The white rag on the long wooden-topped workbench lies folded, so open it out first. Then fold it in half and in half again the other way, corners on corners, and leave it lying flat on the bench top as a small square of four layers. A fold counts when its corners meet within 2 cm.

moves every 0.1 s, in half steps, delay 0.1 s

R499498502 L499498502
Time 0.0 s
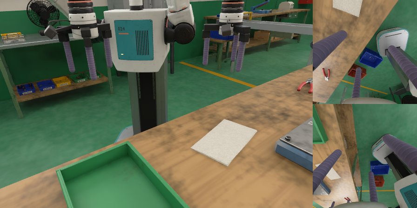C527 R451549400500600500402500519116e389474476 L558553421500600500402500519116e512448498

hold
L499500502500502500500
L497504501503508499500
L496508500504512500500
L494512499507516499500e517500482
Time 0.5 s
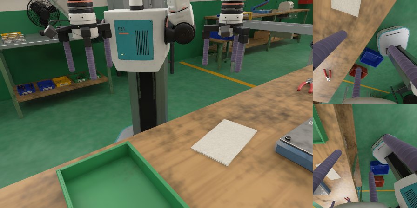C527 R451549400500600500402500519116e389475476 L557554421500600501403500523116e512448498

L495514497507520499500e523500479
L493516496509524500500e525500475
L491520495509528500500e529502473
L490524494511532501500e532504467
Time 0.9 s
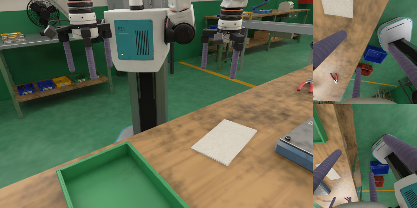C527 R451549400500600500402500519116e389475476 L556558420501600508408498539116e517448494

L489524491511536501500e536504465
L488524489510538503500e539506462
L487526486510542503500e542508461
L485528485511544504500e546512459
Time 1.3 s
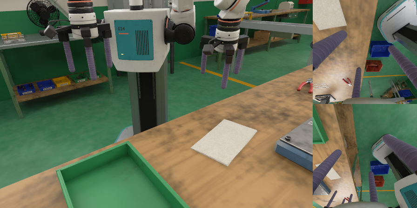C527 R451549400500600500402500519116e389474476 L554564417502599516423492563116e525448488

L485528482510546506500e548514458
L484528480508548507500e549516456
L484526475507548508500e551518457
L483526472504548509500e553524458
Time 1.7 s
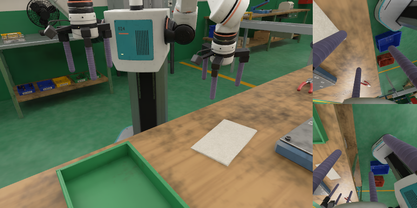C527 R451549400500600500402500519116e389474476 L551570412505597522451483585116e535451480

L482524470503550511500e554526461
L483522468501550510500e554528461
L485520464500548509500e554530461
L486518463499546511500e554534464
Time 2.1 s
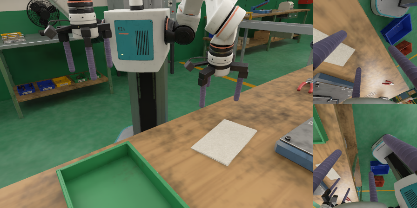C527 R451549400500600500402500519116e389474476 L547576405506597523488478597116e547456472

L487516461497544510500e553536466
L488514459494542510500e551536469
L490512460494538510500e549536473
L495510460492536510500e549538474
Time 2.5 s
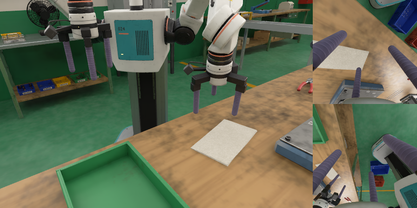C527 R451549400500600500402500519116e389474476 L545580395506598519522480595116e560463465

L498506458491534509500e547538478
L500504459491532509500e543538480
L501502462490528506500e539536483
R498498503 L503502465490524506500e536534485
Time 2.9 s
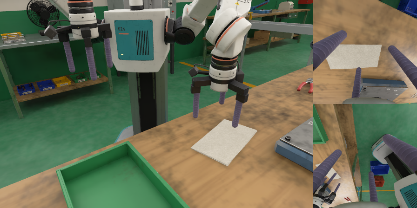C527 R451549400500600500402500519116e389474476 L545582386503599512547488587116e570471461

L507498467490522506500e532532488
L508498470491520504500e529532489
L508498473492516502500e525528489
L508498477492514502500e521524491
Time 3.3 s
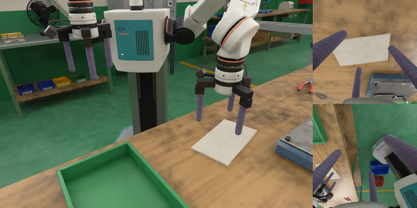C527 R451549400500600500402500519116e389474476 L547582378501600505561495579116e578478459

L508496482494512503500e517522494
L508496486495508502500e513518493
L506496490496506500500e508514493
L503498495
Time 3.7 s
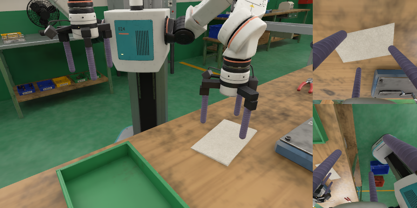C527 R451549400500600500402500519116e389474476 L549582374500600501567499574116e582482459

L501498498
hold
hold
hold
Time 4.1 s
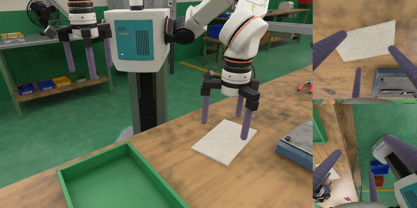C527 R451549400500600500402500519116e389474476 L549582373500600501568499573116e583482459

hold
hold
L497496505
L497494505
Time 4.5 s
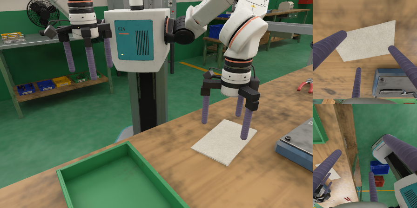C527 R451549400500600500402500519116e389474476 L549582373500600501568499573116e583482459

hold
hold
hold
R499498502500536500489e514490503 L498510499500502500460
